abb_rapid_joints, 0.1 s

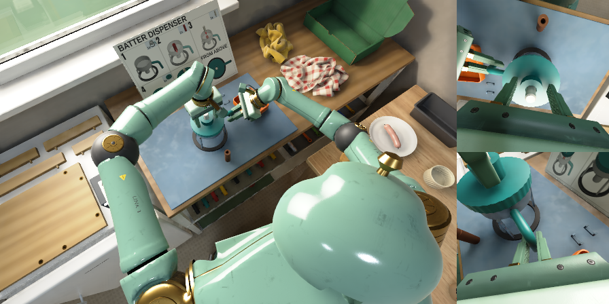R joints 60 21 -57 65 -107 70 -82, 586 -34 57, 11 74 -66, 99 -10 5, 15. L joints 104 13 -107 71 -105 92 -136, 549 62 146, 0 0 -100, -26 96 0, 60. Torso joints 350. Base. Camera 106 109 877, 38 -10 -92, -30 -95 -2
T_ROB_R: MoveAbsJ [59.9,20.8,-57.1,64.6,-106.9,70.0,-82.1], vmax, fine, tool0;
T_ROB_R: g_MoveTo 14.7;
T_ROB_L: MoveAbsJ [103.7,12.5,-107.5,71.4,-105.3,92.5,-135.9], vmax, fine, tool0;
T_ROB_L: g_MoveTo 59.9;
Set_torso [350.0];
Set_base [0.0,0.0,0.0];

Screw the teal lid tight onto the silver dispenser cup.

T_ROB_R: MoveAbsJ [59.9,20.7,-57.1,64.4,-106.9,69.9,-82.2], vmax, fine, tool0;
T_ROB_R: g_MoveTo 0.7;
T_ROB_L: MoveAbsJ [103.0,12.4,-106.4,71.0,-106.6,93.4,-115.4], vmax, fine, tool0;
Set_base [0.2,-0.1,0.0];
